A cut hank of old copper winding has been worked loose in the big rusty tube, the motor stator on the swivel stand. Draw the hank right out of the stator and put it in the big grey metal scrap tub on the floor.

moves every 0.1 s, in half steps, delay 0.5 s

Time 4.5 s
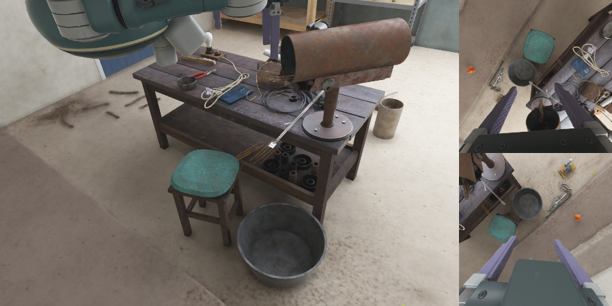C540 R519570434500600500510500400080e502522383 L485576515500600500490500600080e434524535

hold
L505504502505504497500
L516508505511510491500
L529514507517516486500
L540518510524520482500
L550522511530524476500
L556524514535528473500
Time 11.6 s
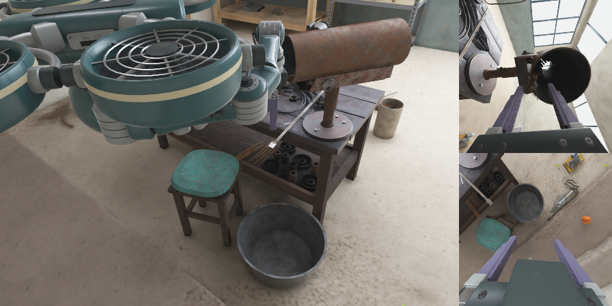C540 R519620434500600500510500400080e502572383 L536633523599498517498400499052e434603527

L500500500500500500460
L500500500500500500460
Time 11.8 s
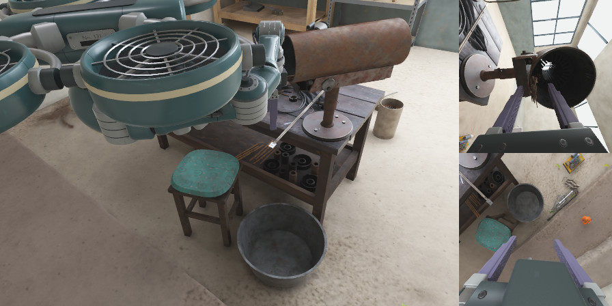C540 R519620434500600500510500400080e502572383 L539633524599498517498400500052e435604527

L500500500500500500460
L500500500500500500460
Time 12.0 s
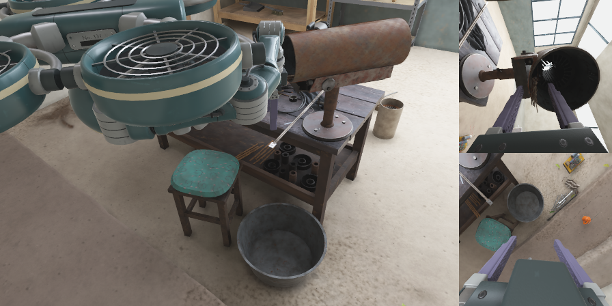C540 R519620434500600500510500400080e502572383 L541633524599499517499400500052e436604526

L500500500500500500460
hold
hold
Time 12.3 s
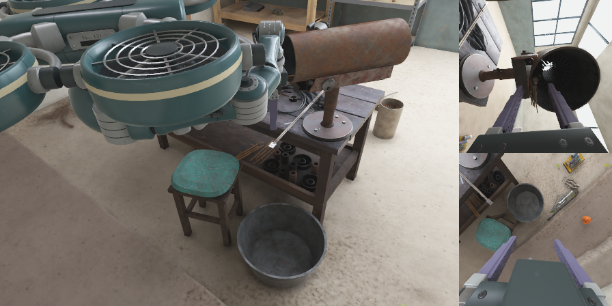C540 R519620434500600500510500400080e502572383 L541633524599499517499400500052e436604526

hold
hold
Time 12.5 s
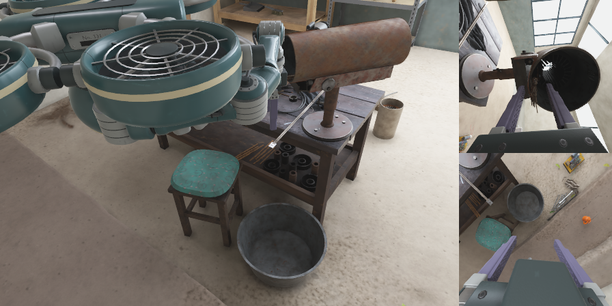C540 R519620434500600500510500400080e502572383 L541633524599499517499400500041e436604526

hold
hold
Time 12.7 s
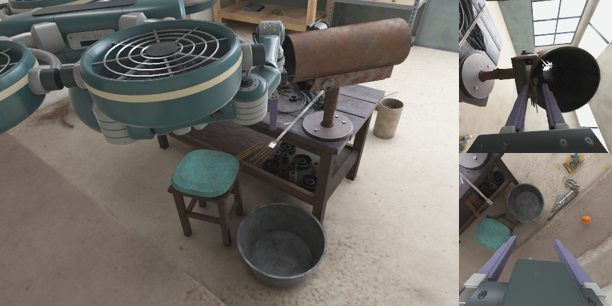C540 R519620434500600500510500400080e502572383 L541633524599499517499400500023e436604526

hold
L487496498
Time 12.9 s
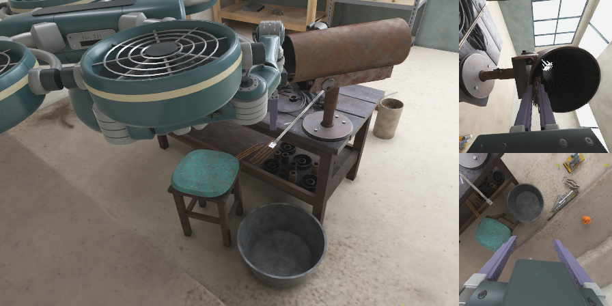C540 R519620434500600500510500400080e502572383 L541633524599499517499400500010e436604526

L472492495
L452488492
L440486490
L424486488
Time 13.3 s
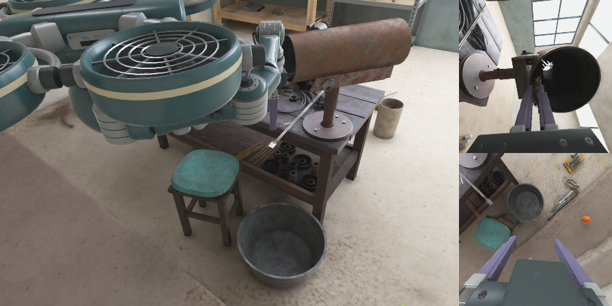C540 R519620434500600500510500400080e502572383 L541633524599499517499400500009e436604526

L412486483
L403494474501500502500
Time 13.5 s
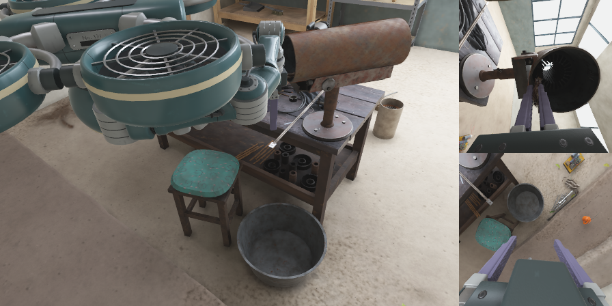C540 R519620434500600500510500400080e502572383 L539633524599499517499400500009e435603527

L407508465500502509500
L441536453498504522500
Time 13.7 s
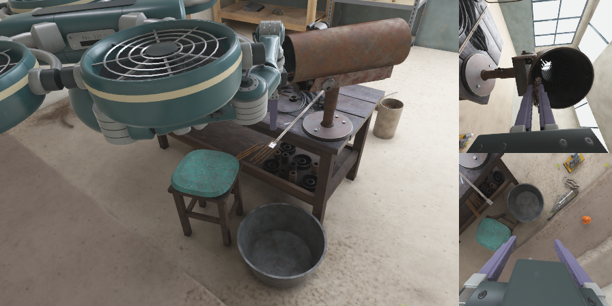C540 R519620434500600500510500400080e502572383 L535632523599499517499400500009e433601528

L484564443497506531500
L511580439498506538500
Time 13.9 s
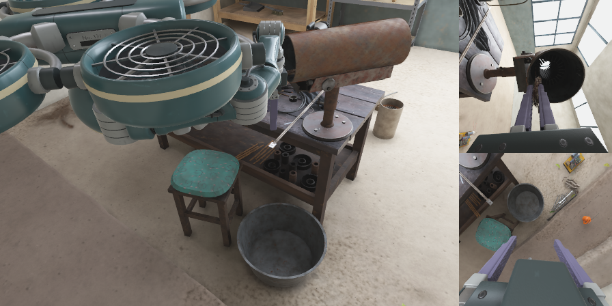C540 R519620434500600500510500400080e502572383 L528630522599499517499400500009e430596531

L520582438498506538500
L521580440498508538500
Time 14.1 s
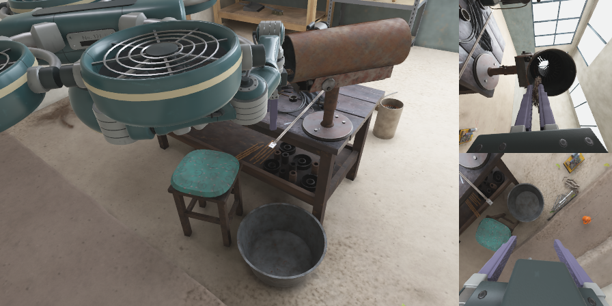C540 R519620434500600500510500400080e502572383 L518630519599500517500400500009e428590533

L520582438496508539500e524554477
L520580438496508539500
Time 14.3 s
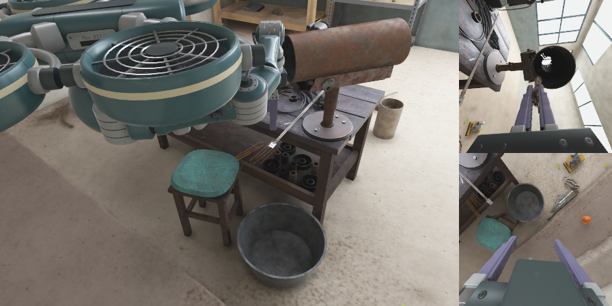C540 R519620434500600500510500400080e502572383 L510635513598511516511401501009e426589533

L522582437498508538500
L523584434499508539500
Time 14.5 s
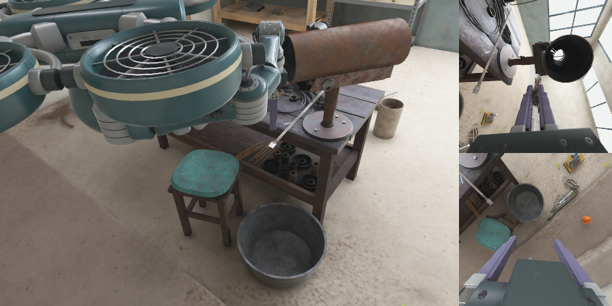C540 R519620434500600500510500400080e502572383 L511641508597521514521402501009e426592532

L522586433497508540500
L521586431496508539500
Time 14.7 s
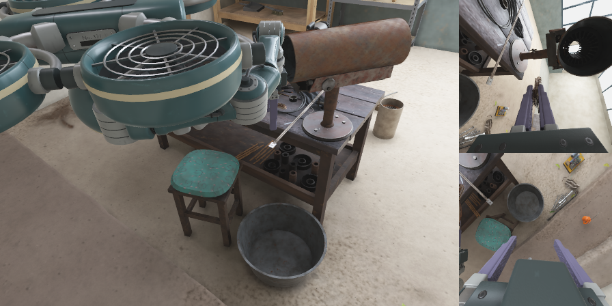C540 R519620434500600500510500400080e502572383 L514650502593534512534406501009e427598529

L519588432496506539500
L519588432498506538500
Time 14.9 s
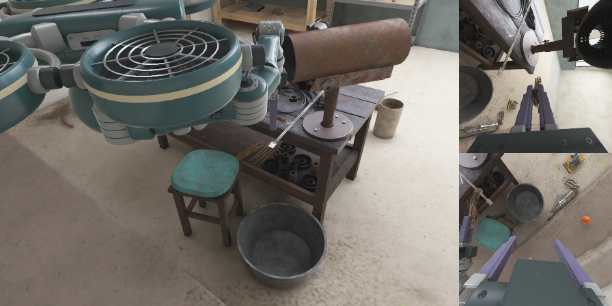C540 R519620434500600500510500400080e502572383 L516658496588547509547412501009e430604527

L521588431498508538500
L521586431498508538500
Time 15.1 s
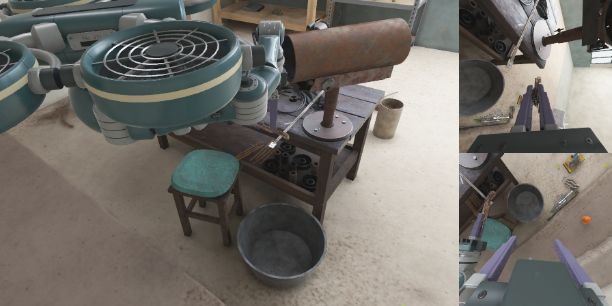C540 R519620434500600500510500400080e502572383 L518667489581559507559419500009e435610523

L519582432497506536500
L516570443497504531500
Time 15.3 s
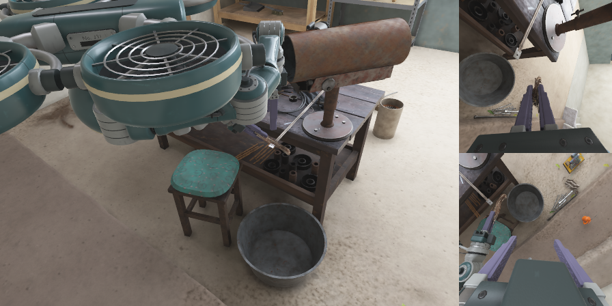C540 R519620434500600500510500400080e502572383 L521676482571570504570429499009e442615517

L513558454498504524500
L511546466499502519500
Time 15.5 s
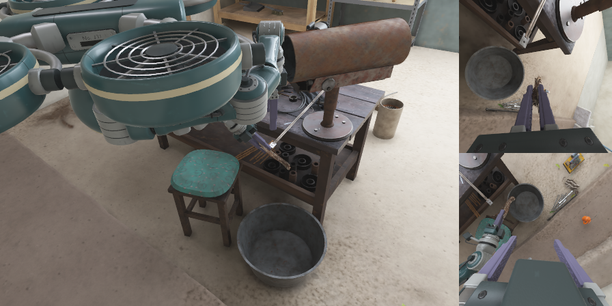C540 R519620434500600500510500400080e502572383 L523686475561579502579439498009e449619510

L507534475501502513500
L505524484501502511500
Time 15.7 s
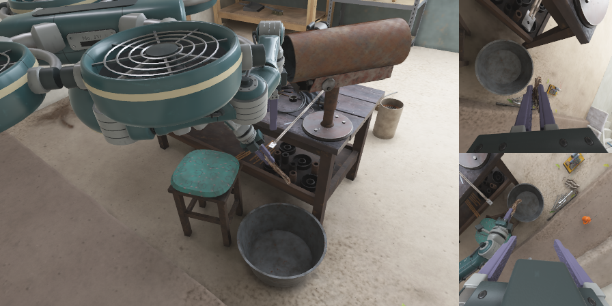C540 R519620434500600500510500400080e502572383 L525695468549587500587451496009e457621502

L502514492
hold
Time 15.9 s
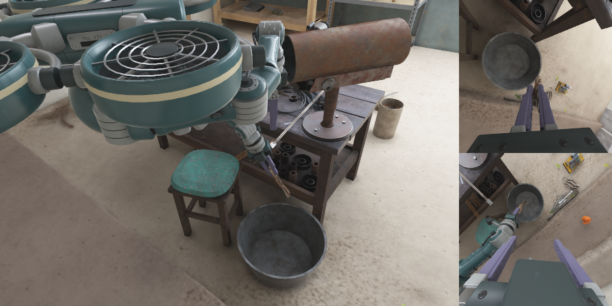C540 R519620434500600500510500400080e502572383 L527703461539592498592461495009e464622491

L500500504500498500500
L500500504
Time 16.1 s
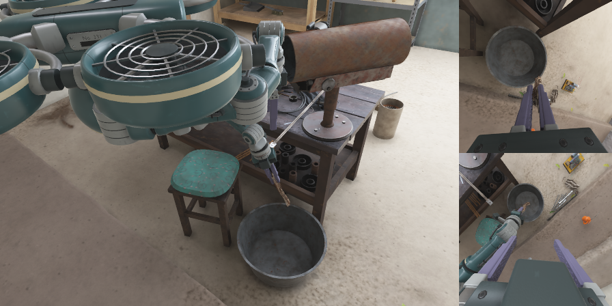C540 R519620434500600500510500400080e502572383 L528708457532595497595468494009e469621482

hold
hold
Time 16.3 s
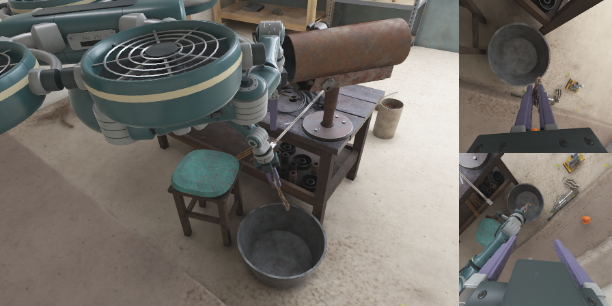C540 R519620434500600500510500400080e502572383 L529711455528596497596472493009e472619473

R500502500
R500506500 L500504500e503502494
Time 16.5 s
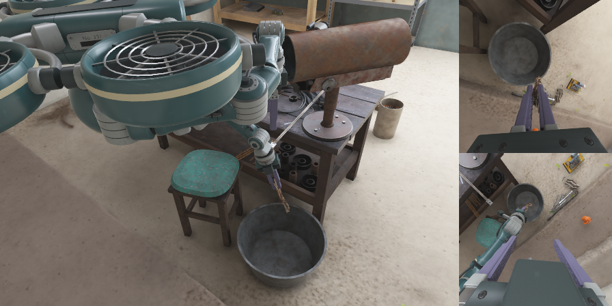C540 R519620434500600500510500400080e502572383 L529711454527596497596473493009e473618471

R500512500e500510500 L500512500e501510497
R500518500e500518500 L500520500e501520502
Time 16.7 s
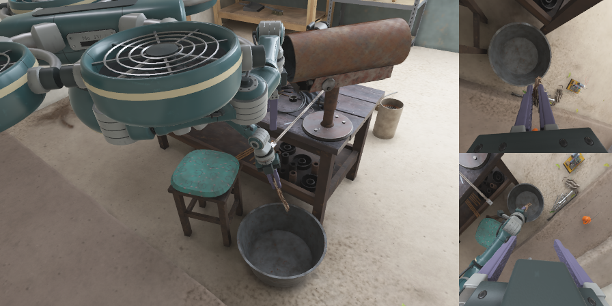C540 R519620434500600500510500400080e502572383 L529711455527596497596473493009e473618471

R500524500e500526500 L500526500e499528503
R500532500e500532500 L503532501e501534502
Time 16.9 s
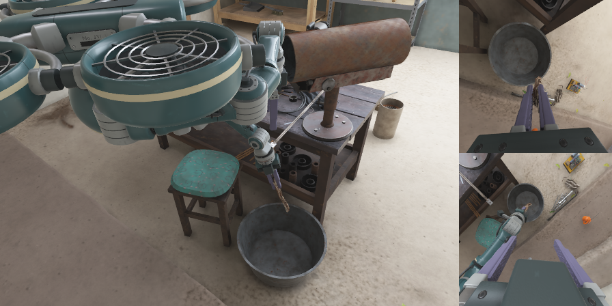C540 R519620434500600500510500400080e502572383 L529711455527596497596473493009e473618471

R500538500e500538500 L502538499e501540502
R500544500e500544500 L502544499e502542495
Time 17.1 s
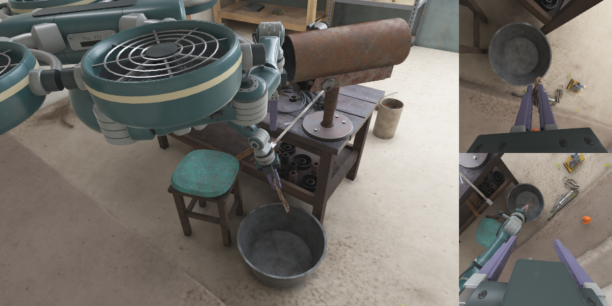C540 R519621434500600500510500400080e502573383 L529713454527596497596473493009e473618470

R500550500e500548500 L500550500e506534474
R500556500e500550500 L502556499e505532465
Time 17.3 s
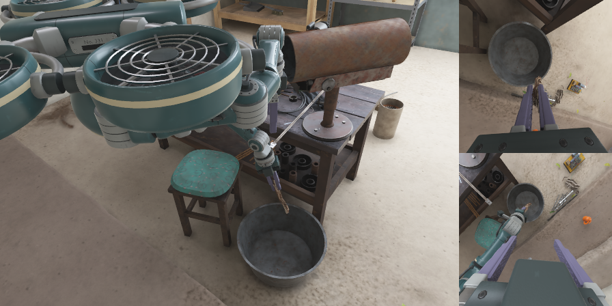C540 R519623434500600500510500400080e502574383 L529715455527596497596473493009e473619470

R502552499e500550500 L503552501e503538480
R500550500e500548500 L503550501e500544496
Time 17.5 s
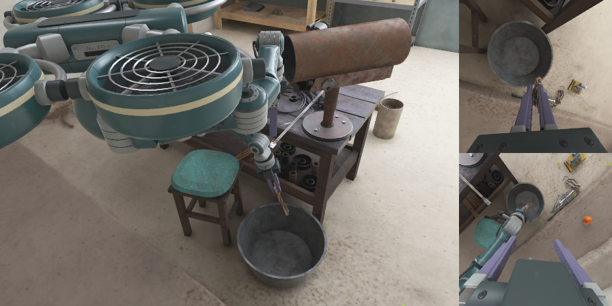C540 R519627434500600500510500400080e502577383 L529718455527596497596473493009e473623470

R501546502e500546500 L504546500e500546500
R500548500e500548500 L503548498e500546500
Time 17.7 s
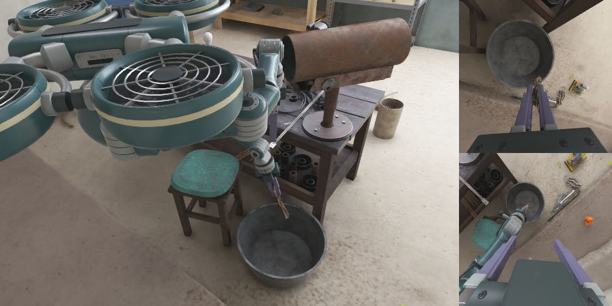C540 R519632434500600500510500400080e502582383 L529723455527596497596473493009e473627470

R500544500e500548500 L503548498e500546500
R500548500e500548500 L502552499e498548501
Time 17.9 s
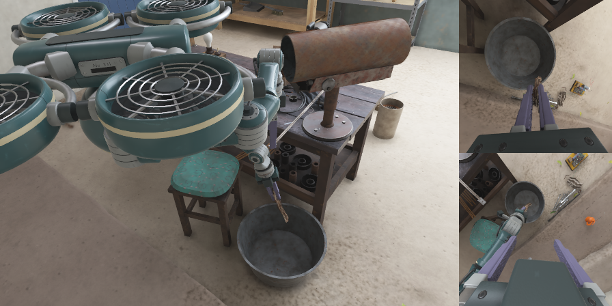C540 R519638434500600500510500400080e502587382 L529729455527596497596472494009e474631466

R500548500e500548500 L503550501e498546501
R500550500e500548500 L503550501e500546500
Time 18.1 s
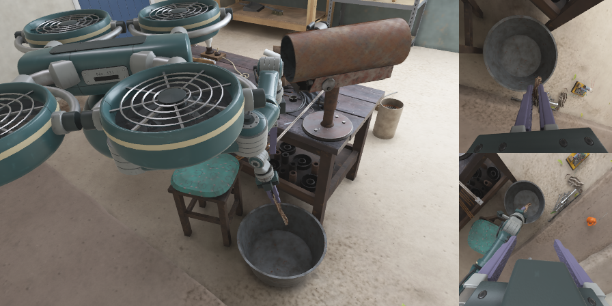C540 R519643434500600500510500400080e502592382 L529734455527596497596472494009e474635465

R500546500e500548500 L504548500e500546500
R502546499e500548500 L503550498e500546500
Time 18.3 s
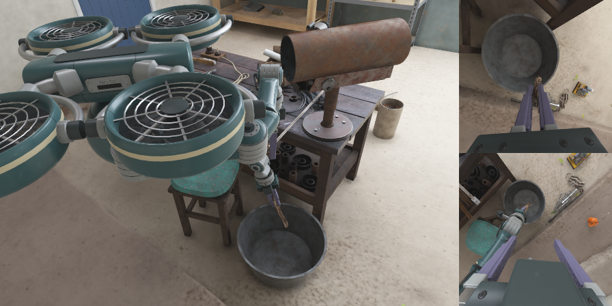C540 R519649434500600500510500400080e502600382 L529740455527596497596472493009e474643465

R500548500e500548500 L502550499e498546501
R500546500e500546500 L502548499e501546502
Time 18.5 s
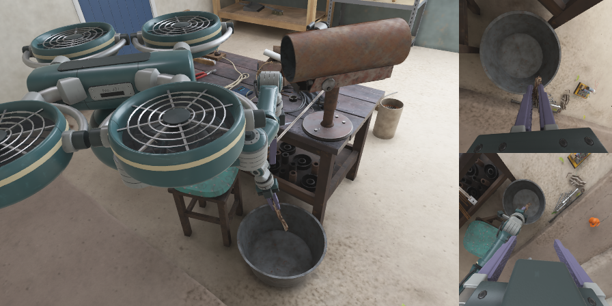C540 R519654434500600500510500400080e502605382 L529745455528596497596472493009e474648465

R500546500e500546500 L503548501e501546502
R501548502e500548500 L504548500e500546500
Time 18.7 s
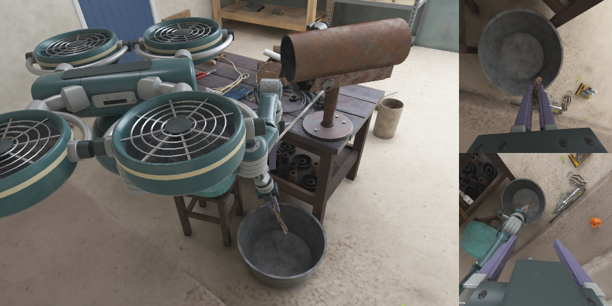C540 R519659434500600500510500400080e502610382 L529750455527596497596472494009e474653465

R501550502e500548500 L504550500e500546500
R500550500e500548500 L502550499e500546500
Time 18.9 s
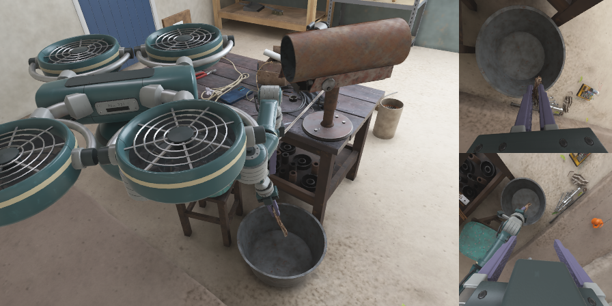C540 R519664434500600500510500400080e502615382 L529755455528596497596472494009e474658465

R500544500e500546500 L502548499e500546500
R500544500e500546500 L502546499e500546500
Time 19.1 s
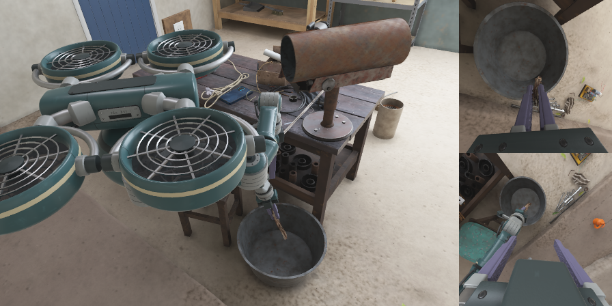C540 R519668434500600500510500400080e502617382 L529759455527596497596473493009e474660465

R500546500e500548500 L503546498e501546502
R500546500e500548500 L504548500e500546500
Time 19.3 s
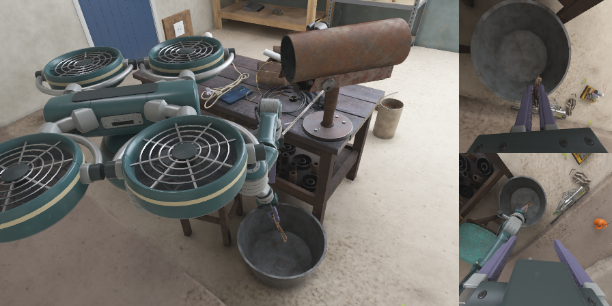C540 R519674434500600500510500400080e502625382 L529765455528596497596472494009e474668465

R502550499e500548500 L503552501e498548501
R500548500e500548500 L502550499e498546501
